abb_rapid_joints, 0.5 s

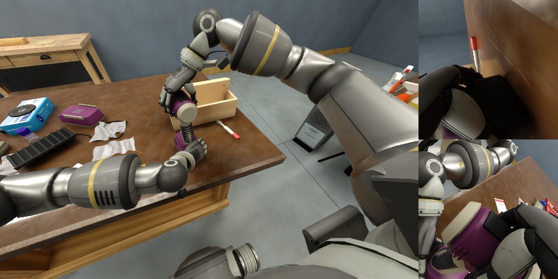R joints 95 42 -68 100 111 -79 -41, 546 -75 1088, 0 0 -100, -15 99 0, 57, tips 13 3 105, 17 72 105, 4 72 105, -10 75 102, -24 89 85. L joints 81 23 -102 121 1 -66 19, 522 -79 911, 78 12 -61, -15 99 0, 81, tips 13 11 103, 18 -95 100, 3 -85 105, -11 -84 102, -23 -88 86. Torso joints 229. Camera 200 -28 1328, 63 -24 -74, -36 -93 0
T_ROB_R: MoveAbsJ [94.9,42.0,-68.2,99.7,110.9,-78.8,-41.0], vmax, fine, tool0;
T_ROB_R: g_MoveTo 56.9;
T_ROB_R: Set_thumb [13.0,2.7,104.5];
T_ROB_R: Set_index [17.4,72.1,105.4];
T_ROB_R: Set_middle [3.8,72.4,105.1];
T_ROB_R: Set_ring [-10.2,75.4,102.3];
T_ROB_R: Set_little [-23.7,89.3,84.9];
T_ROB_L: MoveAbsJ [81.3,23.4,-102.3,120.5,0.9,-65.8,19.1], vmax, fine, tool0;
T_ROB_L: g_MoveTo 80.6;
T_ROB_L: Set_thumb [13.0,11.1,103.0];
T_ROB_L: Set_index [17.7,-94.8,100.5];
T_ROB_L: Set_middle [3.4,-84.5,105.0];
T_ROB_L: Set_ring [-10.7,-83.9,102.3];
T_ROB_L: Set_little [-23.4,-88.2,85.5];
Set_torso [229.5];

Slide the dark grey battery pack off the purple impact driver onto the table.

T_ROB_R: MoveAbsJ [94.8,42.0,-68.2,99.7,110.9,-78.9,-41.1], vmax, fine, tool0;
T_ROB_R: g_MoveTo 49.9;
T_ROB_R: Set_thumb [12.7,5.2,104.4];
T_ROB_R: Set_index [17.4,68.7,105.4];
T_ROB_R: Set_middle [2.9,65.6,105.2];
T_ROB_R: Set_ring [-10.1,65.4,102.3];
T_ROB_R: Set_little [-23.5,89.6,84.8];
T_ROB_L: MoveAbsJ [81.3,23.4,-102.2,120.4,0.8,-65.7,19.2], vmax, fine, tool0;
T_ROB_L: g_MoveTo 60.6;
T_ROB_L: Set_thumb [14.2,-40.4,100.2];
T_ROB_L: Set_index [17.4,-66.2,108.0];
T_ROB_L: Set_middle [3.6,-61.5,103.2];
T_ROB_L: Set_ring [-9.7,-78.6,103.3];
T_ROB_L: Set_little [-23.5,-84.6,87.3];
